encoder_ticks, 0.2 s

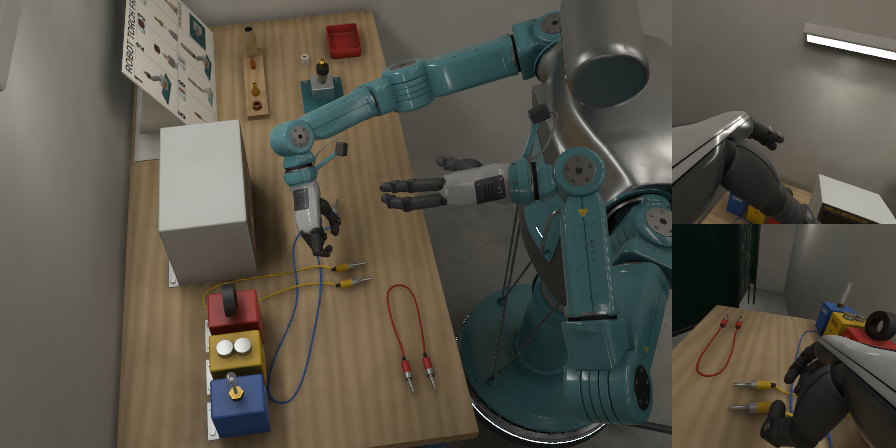R joints 82 5 -58 46 99 -79 -27, 561 28 68, -44 20 -87, 37 93 3, 15, tips 18 26 106, 17 68 107, 6 44 74. L joints 111 60 -45 139 65 -91 123, 447 179 432, 59 -65 -48, -80 -57 -22, 96, tips 15 12 123, 21 -106 124, 4 -106 125. Torso joints 252. Base. Camera 617 845 1244, -4 -59 -80, -99 11 -3
2977,2109,1390,2569,3177,1152,1737,15,18,26,106,17,68,107,6,44,74,3310,2729,1536,3628,2787,1012,3451,96,15,12,123,21,-106,124,4,-106,125,252,0,0,2048

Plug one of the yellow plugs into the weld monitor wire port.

2971,2073,1375,2517,3152,1164,1701,15,18,26,106,17,68,107,6,43,74,3311,2726,1536,3627,2787,1012,3452,96,15,12,123,21,-106,124,4,-106,125,252,0,0,2048
